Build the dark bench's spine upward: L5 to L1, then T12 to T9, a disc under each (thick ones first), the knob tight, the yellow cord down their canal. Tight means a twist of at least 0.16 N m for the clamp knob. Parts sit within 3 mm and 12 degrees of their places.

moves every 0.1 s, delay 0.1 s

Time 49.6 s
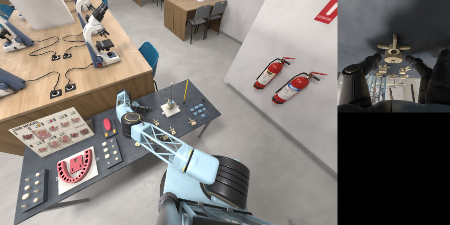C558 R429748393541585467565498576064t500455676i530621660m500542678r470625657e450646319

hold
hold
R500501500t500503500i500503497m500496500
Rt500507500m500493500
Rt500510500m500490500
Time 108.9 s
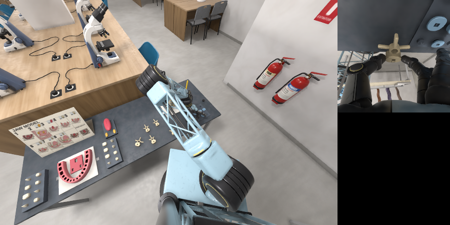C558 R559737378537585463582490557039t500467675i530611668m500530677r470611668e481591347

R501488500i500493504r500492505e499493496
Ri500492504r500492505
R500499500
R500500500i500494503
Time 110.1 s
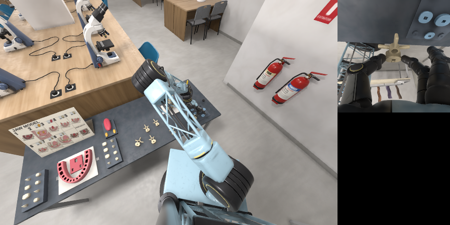C558 R556722382536585462582490556039t500467675i530595677m500530677r470599675e481581341

R483451518501502500500e497476483
R482449518e499476483
R482449518500501501500e501476484
R481450517500502501500e501478485
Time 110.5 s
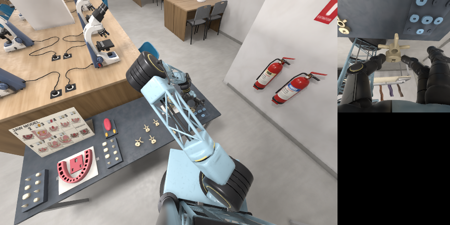C558 R547698391534586463583490554039t500467675i530595677m500530677r470599675e480570333

R479450516500502500500
R478452516500501500500
R477453516
R476454517500501501500
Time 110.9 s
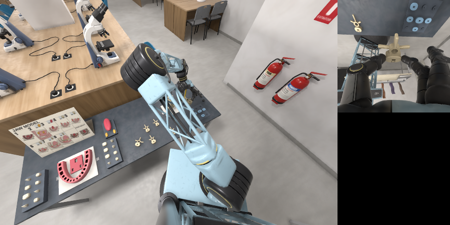C558 R539679397533587464584490553039t500467675i530595677m500530677r470599675e481561327

R474455519e502490492
R473455519e501494494
R470455519500500500500e502494495
R468459521e502497499
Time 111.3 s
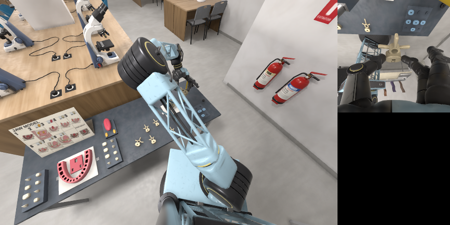C558 R526657406533588464585490552039t500467675i530595677m500530677r470599675e482557323

R466465523500500501500e501504505
R461477527
R460488528499500500500
R469503523498499499500
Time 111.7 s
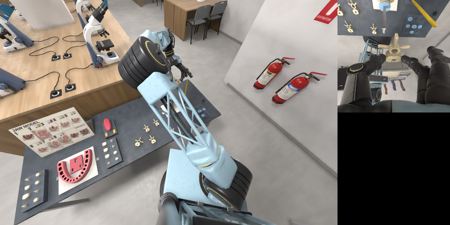C558 R511646415532588465585490552039t500467675i530595677m500530677r470599675e482561328

R480514516497499499500
R491514508
R497508504
hold
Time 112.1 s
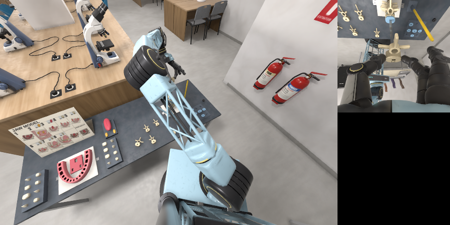C558 R504650420534586462584490553039t500467675i530595677m500530677r470599675e481568333

R500501500
hold
hold
R501499500
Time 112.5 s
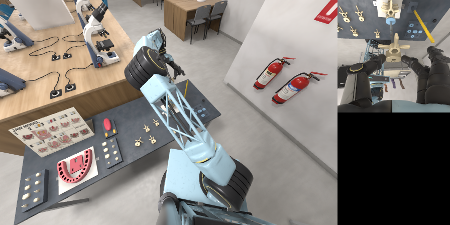C558 R504651421534586463584490553039t500467675i530595677m500530677r470599675e481568333

hold
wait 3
R501501499
R501502499500500501500
R501503499
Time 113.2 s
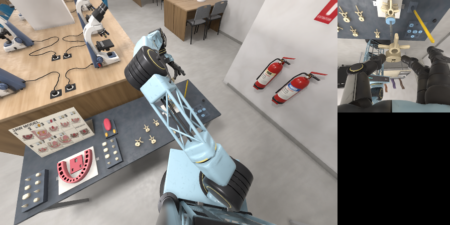C558 R504651421533587463584491553039t500467675i530595677m500530677r470599675e481568333

R501504500
R501507500
R501508500
R501509500
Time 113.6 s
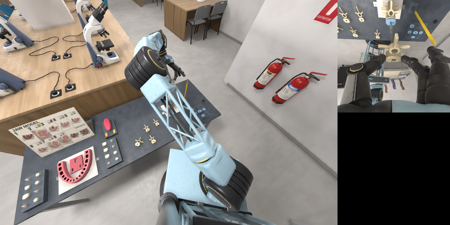C558 R504654421533587463584491553039t500467675i530595677m500530677r470599675e481569333

R500509500
R500508500
R500505500
R501503500
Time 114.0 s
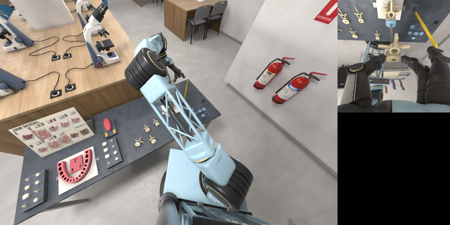C558 R504657421533587462584491553039t500467675i530595677m500530678r470599675e481570334

hold
hold
hold
hold
R500506500
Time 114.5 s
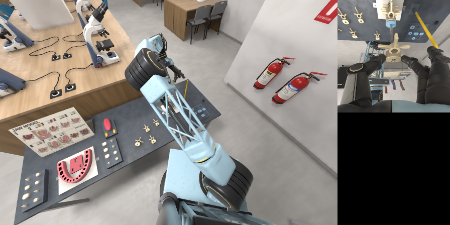C558 R504658421533587463584491553039t500467675i530595677m500530678r470599675e481570334

R500513500e494509501
R500521500500500499500e493513503
R500527500e494514505
R501532500499500500500
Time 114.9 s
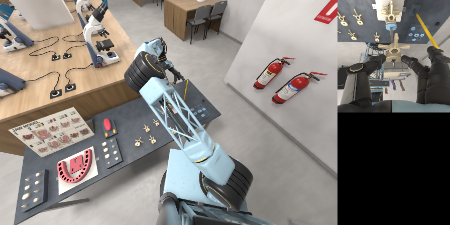C558 R504666421534586462584490553039t500467675i530595677m500530678r470599675e479575335

R500534499
R500535500500500500500
R500534500
R501535499
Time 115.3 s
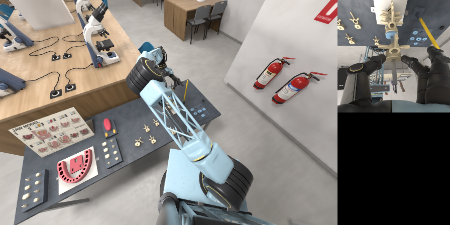C558 R504681421534586461584491553039t500467675i530595677m500530678r470599675e477582339

R501535499e494518504
R501528500
R501521500
R501513500
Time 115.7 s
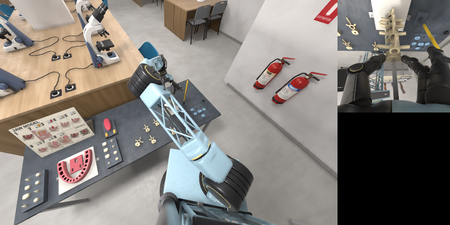C558 R504695421534586461584491553039t500467675i530595677m500530678r470599675e476589341

R501508500
hold
hold
hold
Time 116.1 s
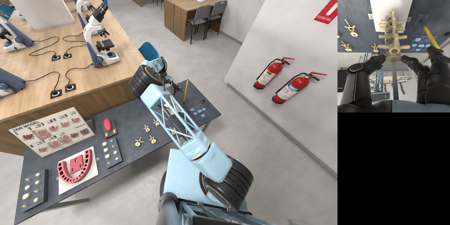C558 R504696421534586462584491553040t500466676i530595677m500530678r470599675e476590341

Rt500510498m500485496
R500499500t500503499m500495499
Rt500499500m500501500
hold
Rm500501500
Rt500499500
Rt500497500m500503500
Rt500493500i500510495m500508500r500508495
Rt500489500i500517491m500511500r500514491
Rt500492500i500523486r500515490
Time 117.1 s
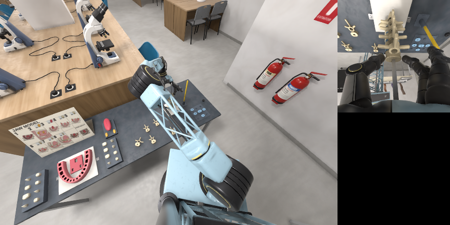C558 R504696421534586462584491553055t500460676i530603673m500538678r470606671e476590341

Ri500519487r500515489
R500499501i500511492r500513490
R498494504i500506494
R495489510i500504496r500505496
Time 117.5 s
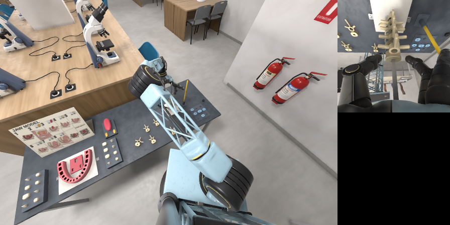C558 R504695421534586462584491553064t500456676i530621661m500543678r470621660e476590342

R493483519r500502498
R495481528500501500500
R505484538501504501500r500501499
R516490544501508502500i500501499
